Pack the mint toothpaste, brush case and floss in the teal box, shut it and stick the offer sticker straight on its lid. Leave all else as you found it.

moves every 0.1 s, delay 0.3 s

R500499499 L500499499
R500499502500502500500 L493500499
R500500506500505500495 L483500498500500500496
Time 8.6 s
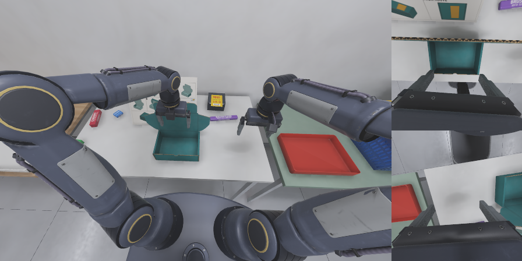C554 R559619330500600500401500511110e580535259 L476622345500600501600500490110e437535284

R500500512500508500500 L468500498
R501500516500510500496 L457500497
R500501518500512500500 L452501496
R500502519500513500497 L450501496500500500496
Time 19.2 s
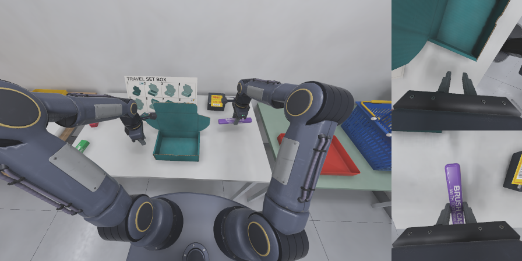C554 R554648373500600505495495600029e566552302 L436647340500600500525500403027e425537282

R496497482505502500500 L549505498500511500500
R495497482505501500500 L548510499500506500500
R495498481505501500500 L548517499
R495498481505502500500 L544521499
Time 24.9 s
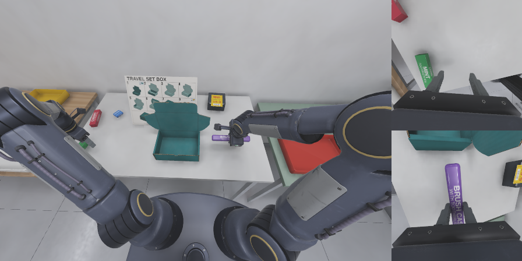C554 R543645343502594534505466594029e562534272 L360652339501600500593499463062e408551294

L467515501500493501500
L475511501500494500500
L482507501500496501500
L491503500501498501500
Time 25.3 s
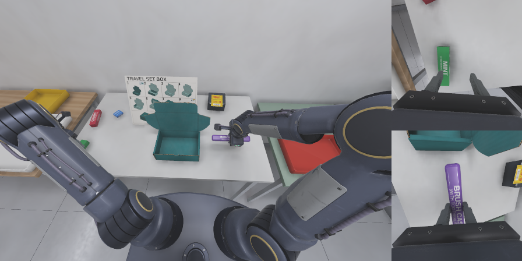C554 R543645343502594534505466594029e562534272 L341658340501600500597499477065e398564300

L498500499
hold
hold
hold
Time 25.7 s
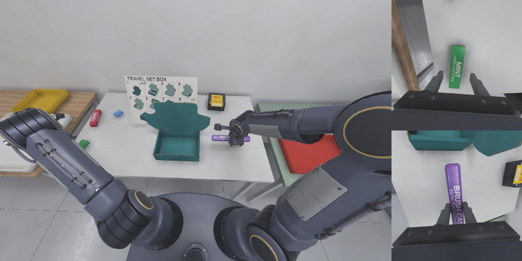C554 R543645343502594534505466594029e562534272 L332662340501600500599499483065e393572302

hold
hold
L502498499
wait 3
L501508499500500500503
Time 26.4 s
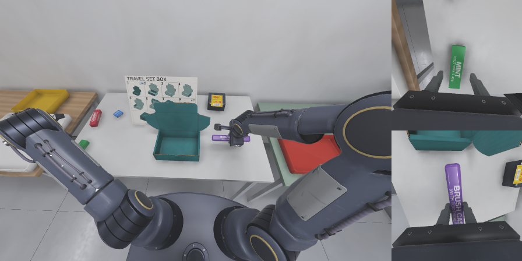C554 R543645343502594534505466594029e562534272 L333662340500600501599500483065e393572302

L501517500500501500497
L501521500
L501521500500501500495
L501521499500501500500
L500520498
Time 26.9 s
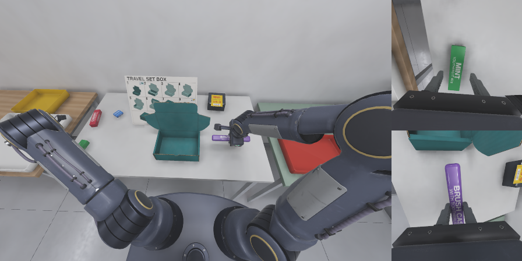C554 R543645343502594534505466594029e562534272 L333666340501600501598500482066e393574303

L500512498
hold
hold
L501498499500500500460
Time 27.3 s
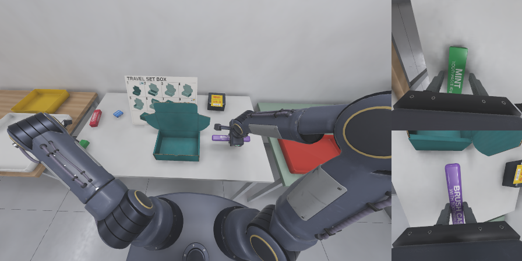C554 R543645343502594534505466594029e562534272 L333675340501600500598499481061e391579304

L501499499500500500460
L500499499500500500460
L501499499500500500464
hold
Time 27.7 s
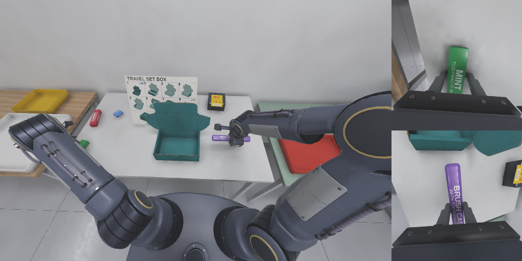C554 R543645343502594534505466594029e562534272 L333676340501600500598499481047e391579304

hold
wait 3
L502490499
L502480499
L502474499
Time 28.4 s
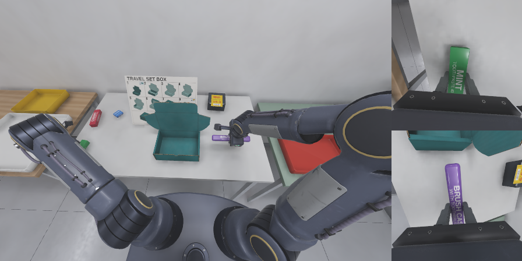C554 R543645343502594534505466594029e562534272 L333676340501600500598499481035e391579304

L502474499
L503475499
L502476499
L502484499
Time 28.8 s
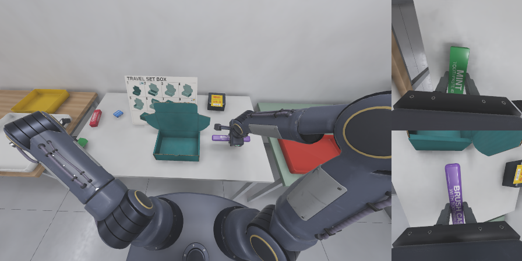C554 R543645343502594534505466594029e562534272 L333670340501600500598499481035e392575303

hold
hold
hold
L511496499500503500500
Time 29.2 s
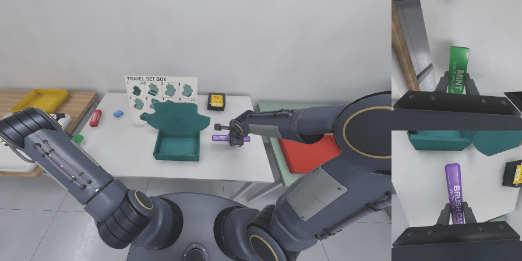C554 R543645343502594534505466594029e562534272 L334661340501600500598499481035e394571301

L522492500500507500500
L533488500501510501500
L541487500500512500500
L544487499500512500500
